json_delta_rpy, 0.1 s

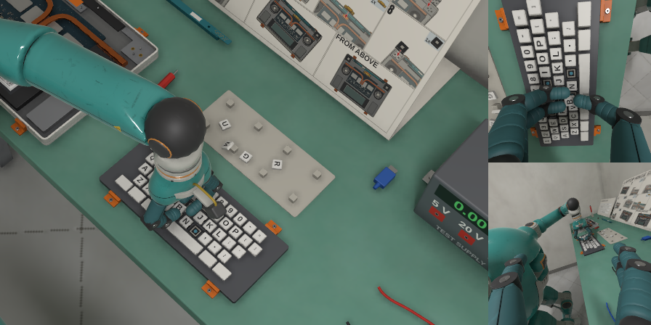R 347 -253 204, 3 99 -10, 95 -6 -31, 126, tips 0 -75 146, 12 74 147, -12 74 147. L 418 160 25, 2 -1 -100, -99 14 -2, 7, tips 0 14 130, 12 -8 129, -12 -12 131. Base. Camera 72 -194 1083, 39 28 -88, 66 -75 5

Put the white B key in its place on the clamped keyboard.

{"left": {"position": {"x": 0.1, "y": 0.2, "z": 0.5}, "grip": 0.00}}
